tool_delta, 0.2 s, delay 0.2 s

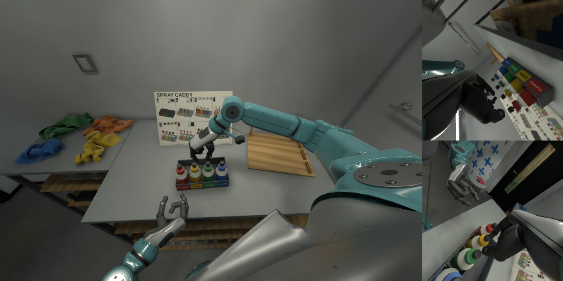R -35 431 337, 0 100 0, -98 0 -20, 12, tips 15 28 125, 15 65 126, 7 43 74. L -124 475 203, -15 9 98, -99 0 -15, 23, tips 15 -20 124, 15 -74 125, 6 -44 74. Base. Head -32 45. Camera 617, 0 70 71, 100 0 0

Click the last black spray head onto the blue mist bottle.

R492580502500499500505t500497500i499503500m500500500 L500500500500500500499t500500500i500501500m500500500 B500500500 E499499
